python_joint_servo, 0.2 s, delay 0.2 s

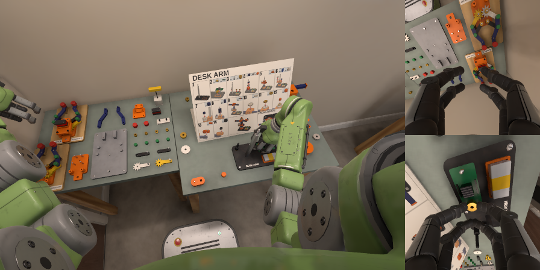R joints 28 -28 68 56 151 125 -56, 419 -307 46, 6 25 -97, -97 23 0, 13, tips 18 -15 145, 18 14 146, -18 5 145, -18 -4 145. L joints 34 28 59 24 138 134 -11, 577 486 254, 16 -6 -99, 34 94 0, 30, tips 18 23 147, 18 -23 146, -18 -22 146, -18 23 147. Torso joints 757. Base. Camera 98 -11 786, 48 -9 -87, -19 -98 0
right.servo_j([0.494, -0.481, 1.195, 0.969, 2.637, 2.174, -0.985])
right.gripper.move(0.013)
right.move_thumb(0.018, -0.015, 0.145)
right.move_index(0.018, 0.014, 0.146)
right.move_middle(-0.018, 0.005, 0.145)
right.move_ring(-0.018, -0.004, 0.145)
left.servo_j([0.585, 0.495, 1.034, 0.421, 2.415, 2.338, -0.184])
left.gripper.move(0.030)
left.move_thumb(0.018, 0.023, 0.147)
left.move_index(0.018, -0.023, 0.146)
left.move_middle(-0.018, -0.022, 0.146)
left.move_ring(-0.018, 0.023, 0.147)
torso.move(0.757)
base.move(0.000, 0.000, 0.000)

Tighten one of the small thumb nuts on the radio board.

right.servo_j([0.501, -0.494, 1.172, 1.021, 2.661, 2.145, -0.837])
right.gripper.move(0.000)
right.move_thumb(0.018, 0.015, 0.127)
right.move_index(0.018, -0.027, 0.117)
right.move_middle(-0.018, -0.034, 0.114)
right.move_ring(-0.018, 0.036, 0.112)
left.gripper.move(0.031)
left.move_index(0.018, -0.024, 0.147)
left.move_ring(-0.018, 0.022, 0.146)
